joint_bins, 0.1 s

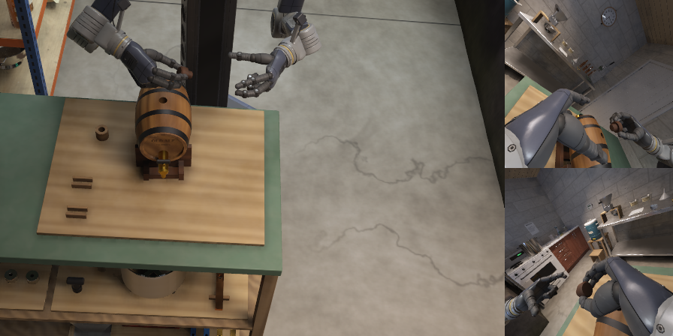R joints 78 39 -51 115 91 -78 35, 429 -190 287, 2 89 -45, 100 1 5, 23, tips 15 27 124, 24 67 125, 6 65 125, -10 43 56, -22 42 50. L joints -36 5 27 117 63 -54 39, 431 -48 270, -4 -100 0, -100 4 0, 96, tips 15 12 123, 24 -102 126, 6 -106 125, -10 -40 66, -21 -39 60. Torso joints 565. Base. Camera 1606 -398 1543, -56 20 -80, 22 97 9

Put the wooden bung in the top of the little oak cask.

126 139 128 128 127 127 128 22 128 128 128 128 128 128 128 128 128 128 128 128 128 128 128 130 125 130 127 133 127 123 255 128 128 128 128 128 128 128 128 128 128 128 128 128 128 128 127 128 128 128
